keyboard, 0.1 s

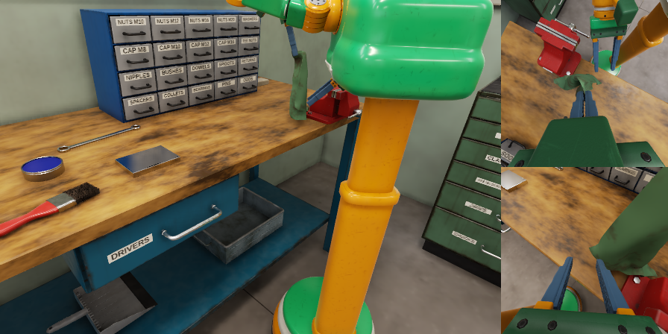R 220 305 1053, -69 71 12, 20 3 98, 42. L 159 163 1135, 33 94 -6, -20 0 -98, 2. Camera 1293, 2 48 88, 100 -4 0

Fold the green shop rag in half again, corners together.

L> a1 f3 s1 k1 x1
